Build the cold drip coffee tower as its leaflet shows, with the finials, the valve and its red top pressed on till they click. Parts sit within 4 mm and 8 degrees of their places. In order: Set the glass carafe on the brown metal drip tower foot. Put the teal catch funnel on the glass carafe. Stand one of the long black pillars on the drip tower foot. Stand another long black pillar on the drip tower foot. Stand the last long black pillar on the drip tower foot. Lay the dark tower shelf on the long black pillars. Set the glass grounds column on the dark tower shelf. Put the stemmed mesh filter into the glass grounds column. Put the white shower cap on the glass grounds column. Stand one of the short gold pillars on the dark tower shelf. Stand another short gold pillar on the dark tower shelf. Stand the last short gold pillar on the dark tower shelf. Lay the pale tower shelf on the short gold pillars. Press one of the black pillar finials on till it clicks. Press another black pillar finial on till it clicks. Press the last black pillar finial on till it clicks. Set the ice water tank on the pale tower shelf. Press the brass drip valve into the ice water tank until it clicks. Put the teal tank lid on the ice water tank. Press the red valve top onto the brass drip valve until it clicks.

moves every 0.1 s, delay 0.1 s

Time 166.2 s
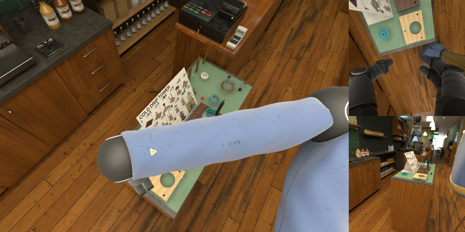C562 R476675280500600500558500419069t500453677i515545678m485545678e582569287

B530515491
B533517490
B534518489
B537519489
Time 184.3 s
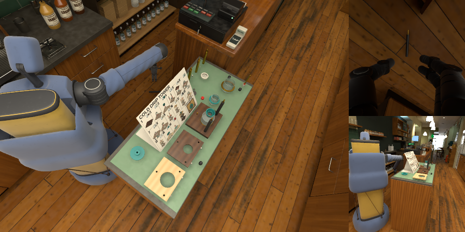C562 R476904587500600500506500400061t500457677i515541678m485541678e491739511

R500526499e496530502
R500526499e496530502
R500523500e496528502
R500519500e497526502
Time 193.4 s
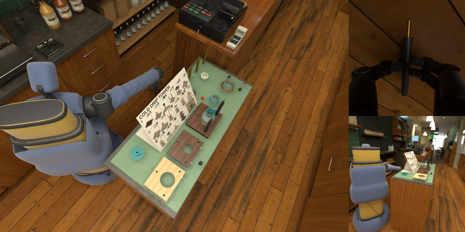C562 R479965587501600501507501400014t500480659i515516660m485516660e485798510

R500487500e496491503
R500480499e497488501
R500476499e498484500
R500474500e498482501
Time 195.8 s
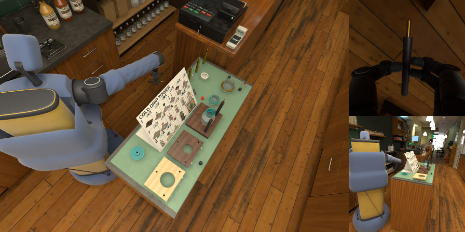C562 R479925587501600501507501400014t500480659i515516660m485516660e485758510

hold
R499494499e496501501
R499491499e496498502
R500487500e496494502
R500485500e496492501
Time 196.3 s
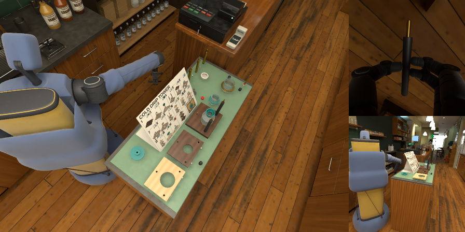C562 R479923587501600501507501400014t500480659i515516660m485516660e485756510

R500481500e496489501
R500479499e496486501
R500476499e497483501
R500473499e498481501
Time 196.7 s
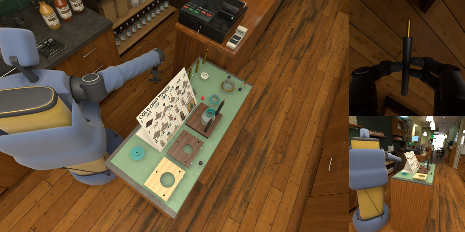C562 R479916587501600501507501400014t500480659i515516660m485516660e485749510

R499472500e498481501
R499475500e497483501
R500478500e496485502
R500480500e496486502
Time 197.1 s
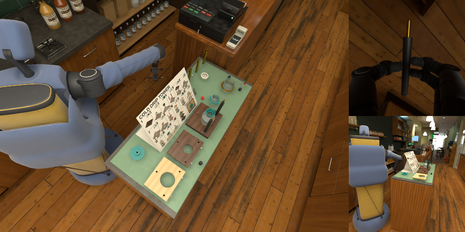C562 R479906587501600501507501400014t500480659i515516660m485516660e486739510

R499482500e495489502
R499480500e496488501
R500479500e496486501
R500480499e496487502
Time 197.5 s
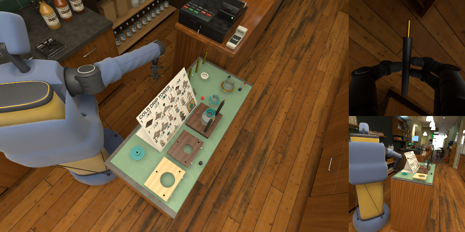C562 R479898587501600501507501400014t500480659i515516660m485516660e486731510

R500482499e495489502
R500479500e496486501
R499478499e496485501
R499476499e496484501
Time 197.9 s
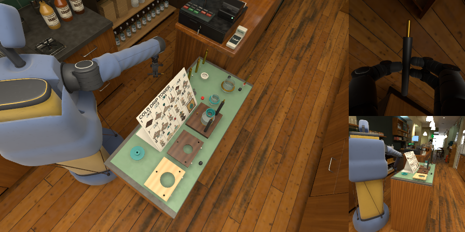C562 R479890587501600501507501400014t500480659i515516660m485516660e486723510

R500476499e496483502
R500478499e495485502
R500478500e495485502
R500478500e496485502
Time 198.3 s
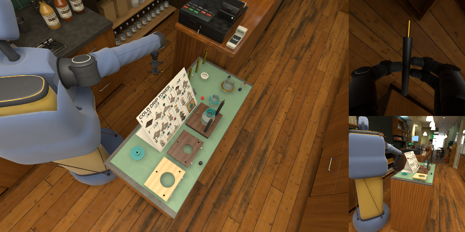C562 R479881587501600501507501400014t500480659i515516660m485516660e486714510

R500480499e496487501
R499478499e496486501
R499476499e496484502
R500477499e496485502
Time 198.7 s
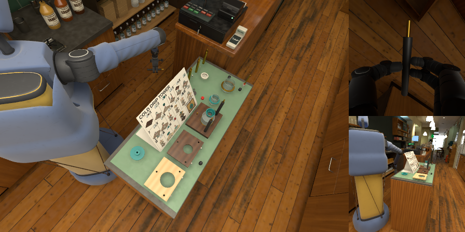C562 R479872587501600501507501400014t500480659i515516660m485516660e486705510

R500479499e495486502
R500477500e495484502
R499477500e495485502
R499477499e496485502
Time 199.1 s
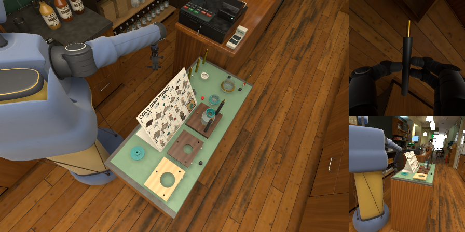C562 R479863587501600501507501400014t500480659i515516660m485516660e486696510

R500478499e496485502
R500480499e496487502
R499482499e495489502
R499480499e496488501
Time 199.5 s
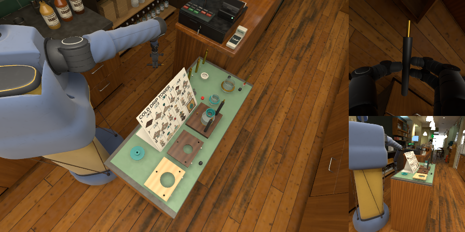C562 R479854587501600501507501400014t500480659i515516660m485516660e486687510

R499479499e495487502
R500478499e495485502
R500478499e495486502
R500476499e496484502
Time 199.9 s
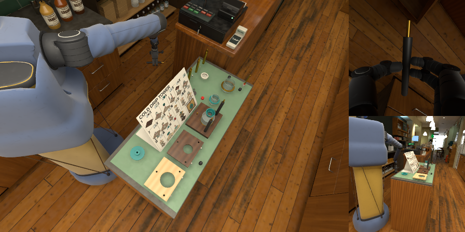C562 R479846587501600501507501400014t500480659i515516660m485516660e486679510

R500477499e496484502
R499480499e495488502
R499479499e495487502
R499478499e495485502
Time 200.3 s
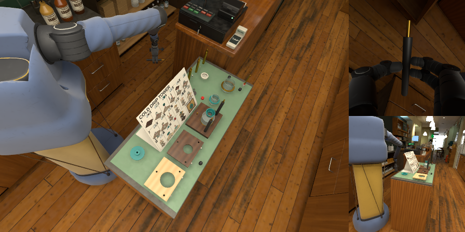C562 R479837587501600501507501400014t500480659i515516660m485516660e486670510

R500478499e495485502
R500480499e494487502
R499483499e492489503
R499486499e493492503
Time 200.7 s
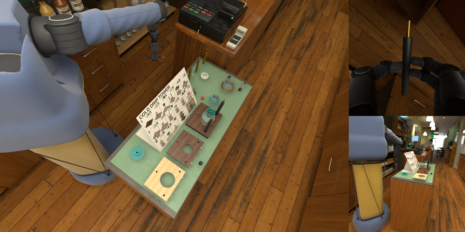C562 R479829587501600501507501400014t500480659i515516660m485516660e486662510

R500489499e495497502
R500492499e496501501
Re496503501
hold
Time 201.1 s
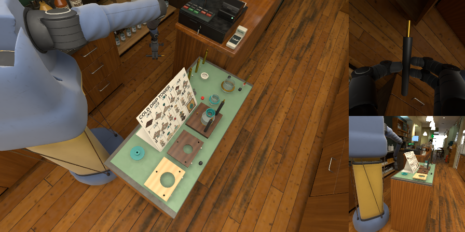C562 R479825587501600501507501400014t500480659i515516660m485516660e485658510

hold
hold
Rt500503499i500496498m500496497
R499495498
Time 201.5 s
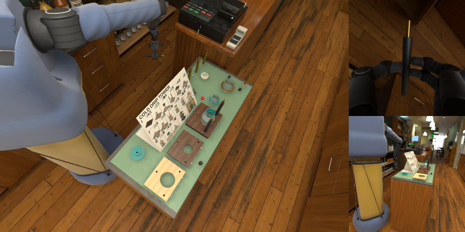C562 R479825587501600501507501400014t500480659i515516660m485516660e485658510

R497487496
R494476495
R490464493
R488455491
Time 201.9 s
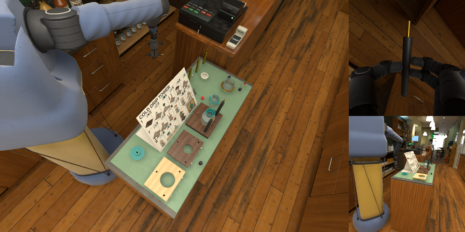C562 R477818586501600501507501400014t500479659i515516660m485516659e489654509

R487452491
R487451491e514473493
R487451491e512474494
R486451491
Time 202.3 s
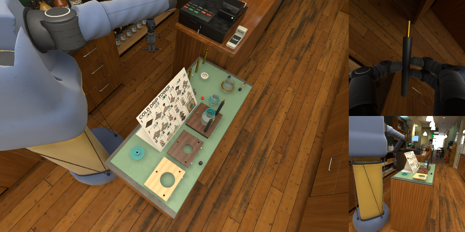C562 R472798582501600502507502400014t500479659i515516660m485516659e498641504

R486452490
R487452490
R487450490
R486451490e508479492
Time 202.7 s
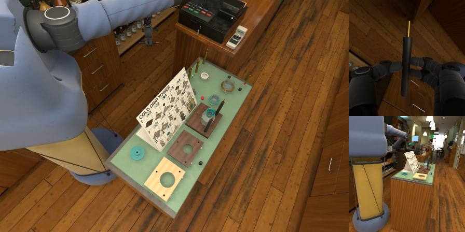C562 R466777578501600502507502400014t500479659i515516660m485516659e506630497

R487452491t500504498m500497499
R487451491
R487451490
R486452490
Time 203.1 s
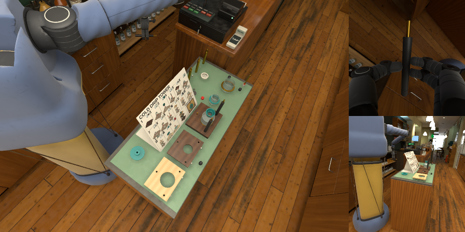C562 R461757574501600502507502400014t500479659i515516660m485516659e511621491

R485452489
R483453488e501485497
R482455486e501483497
R480455485e501486497
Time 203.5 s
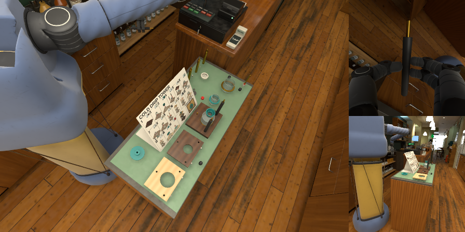C562 R454737569500600502507502400014t500479659i515516660m485516659e514615487

R477457484499499500500
R475459482
R474461480
R472462480
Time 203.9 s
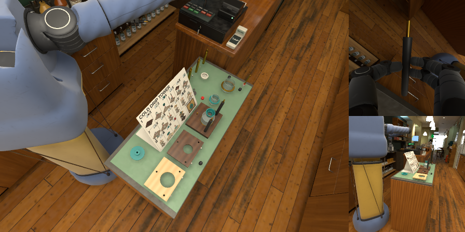C562 R444719562500600502508502400014t500479659i515516660m485516659e515609484

R470464478498499500500
R468465477e493484507
R468466477e492479507
R469466477499499500500e491475506
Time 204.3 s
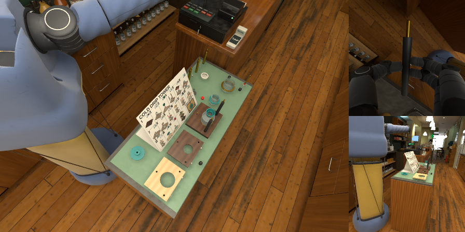C562 R431703553500600502509502400014t500479659i515516660m485516659e513604486

R470466477e490472505
R470466478e489472505
R469466477e487472506
R469466477498499500500e487472506
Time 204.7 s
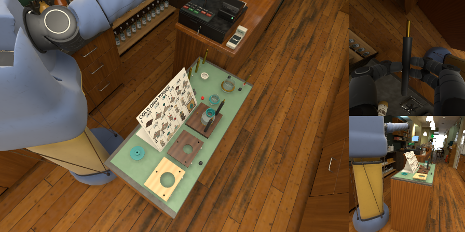C562 R418689544501600502509502400014t500479659i515516660m485516659e509591488

R470467478e488475505
R472470479e488477504
R478477484e490477501
R485484489e492478498
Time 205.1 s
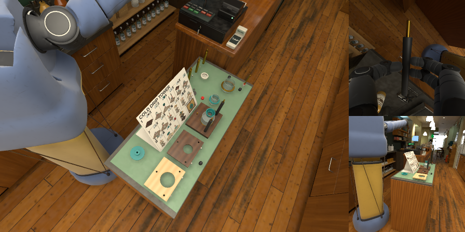C562 R406676535501600501510501401014t500479659i515516660m485516659e503579491

R492491494e497488497
Re502499498
hold
hold
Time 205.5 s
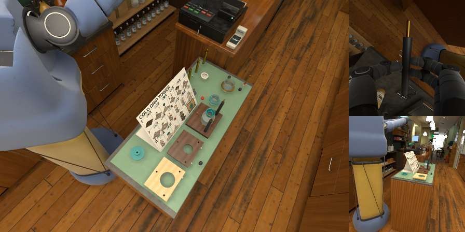C562 R403674534501600500510500401014t500479659i515516660m485516659e500572491

Rt500505497m500498499
hold
R498497497
R497498497
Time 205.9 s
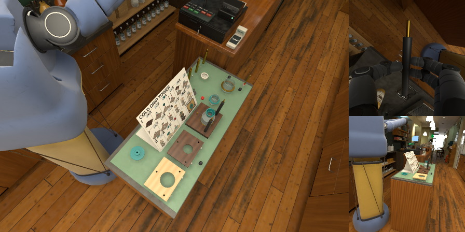C562 R403674534500600500510500401014t500480659i515516660m485516660e500572491

hold
hold
hold
R499498498 B499501500
B495504500
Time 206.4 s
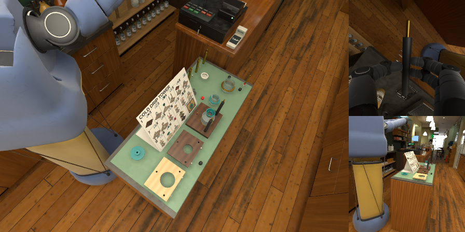C562 R403674533500600500510500401014t500480659i515516660m485517660e499572491

B489510500
B482515500
B476520500
B471525500
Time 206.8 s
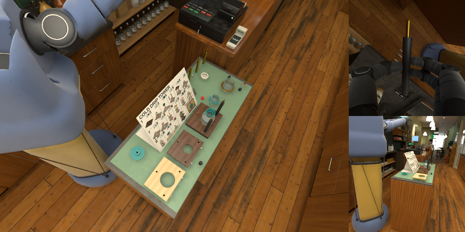C562 R400674528500600500510500401014t500480659i515516660m485517660e496572485

B465530500
B460534500
B456538500
B453540500
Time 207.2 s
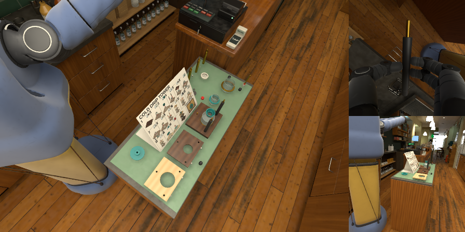C562 R390674510500600500510500401014t500480659i515516660m485517660e487572468

B450542500
B449544500
B448545500
B447546500
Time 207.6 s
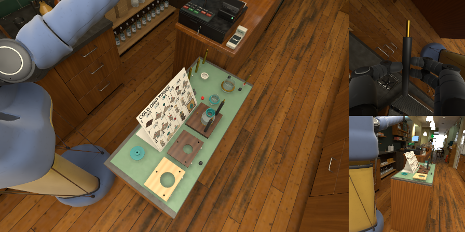C562 R376674485500600500510500401014t500480659i515516660m485517660e473572443

B449544500
B451542499
B453541499
B455539500
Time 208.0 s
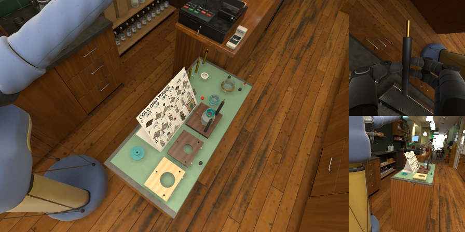C562 R362673458501600500510500401014t500480659i515516660m485517660e459572417

B458535500
B464530500
B468527500
B474522500
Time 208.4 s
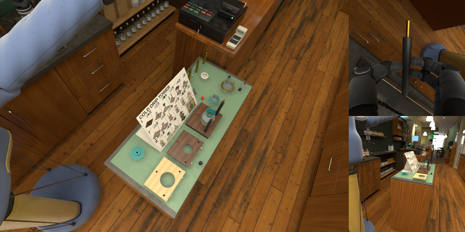C562 R350674437501600500510500401014t500480658i515516660m485517660e447572395

B480517500
B486512500
B493506500
hold
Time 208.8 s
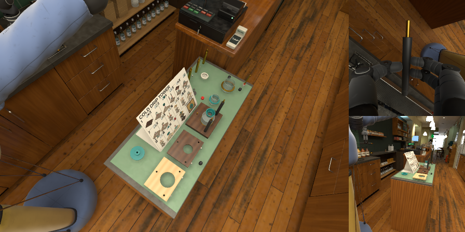C562 R344674427500600500510500401014t500480658i515516660m485517660e441572384

B497498501
B493496502
B489494504
B486492505
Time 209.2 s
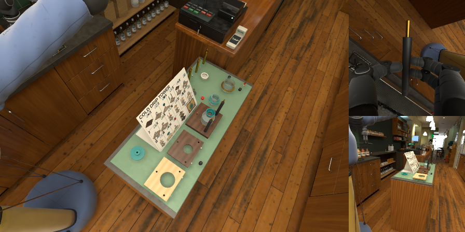C562 R345674426500600500511500401014t500480658i515516660m485517660e442572383

B482490506
B478488507
B475486508
B472484509
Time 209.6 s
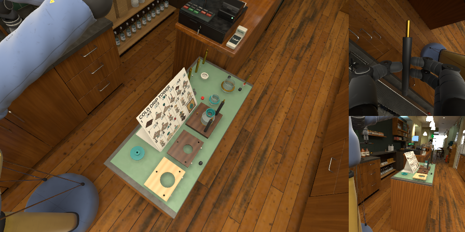C562 R348674419500600500512500401014t500480658i515516660m485517660e445572379

B468482510
B464480511
B461479512
B458477513
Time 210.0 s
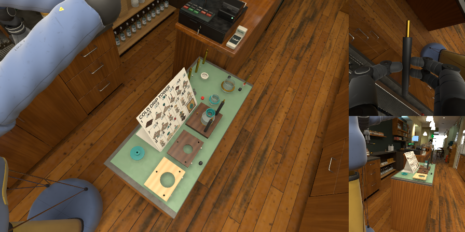C562 R354674409500600500515500401014t500480658i515516660m485517660e453572371

B456476513
B453474514
B450472516
B448471516
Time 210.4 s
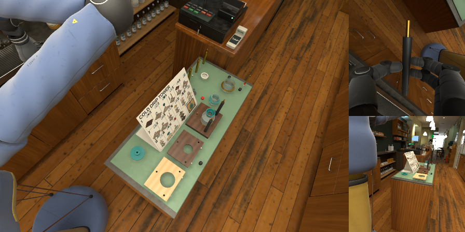C562 R362674395501600500520500402014t500480658i515516660m485517660e463572361

B446470516
B445469517
B443468518
B440467519
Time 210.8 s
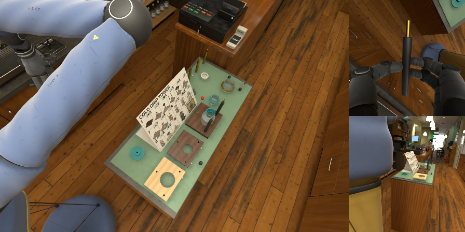C562 R374674378500600500525500403014t500480658i515516660m485517660e476572350

B440466519
B439465519
B437465520
B436464520
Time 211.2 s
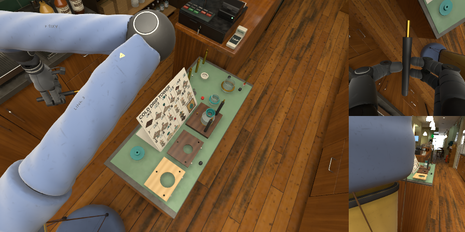C562 R388674360500600500530500405014t500480658i515516660m485517660e491572338

B437464520
B436464520
B434464520
B435464520
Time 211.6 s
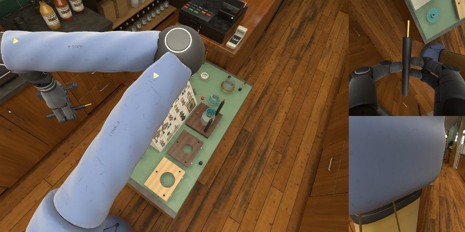C562 R404674341500600500536500407014t500480658i515516660m485517660e508572326

B437464520
B436464520
B438465519
B438465519
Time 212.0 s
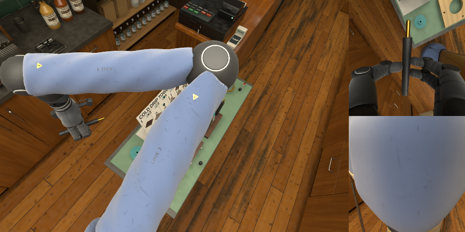C562 R421674324500600500542500409014t500480658i515516660m485517660e526572315

B439466519
B441467519
B443468518
B443468518
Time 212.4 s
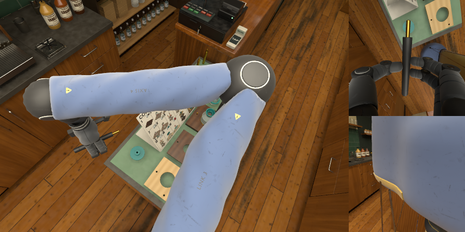C562 R438674308500600500547500412014t500480658i515516660m485517660e543572306

B445469517
B449472516
B450472516
B452473515
